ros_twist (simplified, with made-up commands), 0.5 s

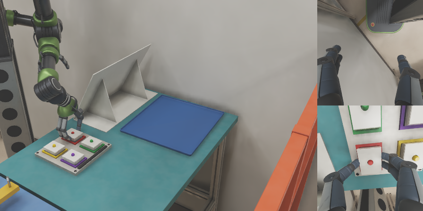R 125 -360 902, 4 -9 -100, -78 -62 2, 45, tips 0 -31 145, 12 31 147, -12 31 147. L 99 220 945, 12 -1 -99, -99 9 -12, 126, tips 0 75 145, 12 -74 147, -12 -74 147. Base. Camera 74 -1545 1695, 29 81 -50, 94 -33 1

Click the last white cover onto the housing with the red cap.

right_twist: {linear: {x: 0.000, y: 0.001, z: -0.007}, angular: {x: 0.00, y: 0.00, z: 0.00}}
right_gripper: {position: 0.030}
right_thumb: {thumb_x: 0.000, thumb_y: -0.036, thumb_z: 0.012}
right_index: {index_x: 0.000, index_y: 0.029, index_z: 0.009}
right_middle: {middle_x: 0.000, middle_y: 0.031, middle_z: 0.009}
left_twist: {linear: {x: 0.000, y: 0.001, z: 0.000}, angular: {x: 0.00, y: 0.00, z: 0.00}}
left_gripper: {position: 0.126}
left_thumb: {thumb_x: 0.000, thumb_y: 0.000, thumb_z: 0.000}
left_index: {index_x: 0.000, index_y: 0.000, index_z: 0.000}
left_middle: {middle_x: 0.000, middle_y: 0.000, middle_z: 0.000}
cmd_vel: {linear: {x: 0.000, y: 0.000}, angular: {z: 0.000}}
